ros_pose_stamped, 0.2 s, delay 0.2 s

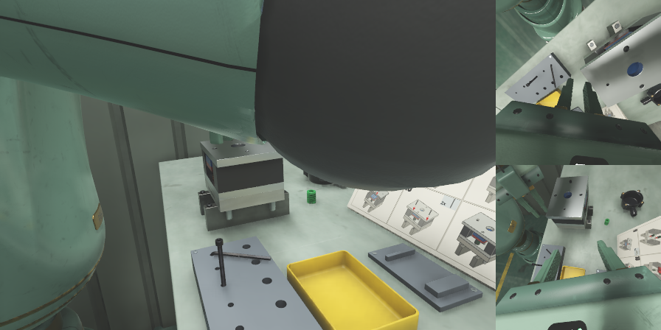R 511 -116 248, -23 67 -70, 95 32 0, 70. L 363 9 201, 0 0 -100, 75 67 0, 20. Base. Camera 265 -479 287, 26 92 -27, 95 -29 -7
right_pose: {position: {x: 0.5108, y: -0.1164, z: 0.2478}, orientation: {x: -0.538, y: -0.750, z: -0.225, w: 0.312}}
right_gripper: {position: 0.0696}
left_pose: {position: {x: 0.3628, y: 0.0089, z: 0.2013}, orientation: {x: 0.409, y: 0.913, z: 0.000, w: 0.002}}
left_gripper: {position: 0.0201}
base: {forward: 0.0000, left: 0.0000, turn_left: 0.000}

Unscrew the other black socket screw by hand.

right_pose: {position: {x: 0.5108, y: -0.1165, z: 0.2478}, orientation: {x: -0.538, y: -0.750, z: -0.224, w: 0.312}}
left_pose: {position: {x: 0.3813, y: 0.0597, z: 0.2031}, orientation: {x: 0.533, y: 0.846, z: 0.001, w: 0.001}}
left_gripper: {position: 0.0231}
base: {forward: 0.0001, left: 0.0002, turn_left: 0.000}
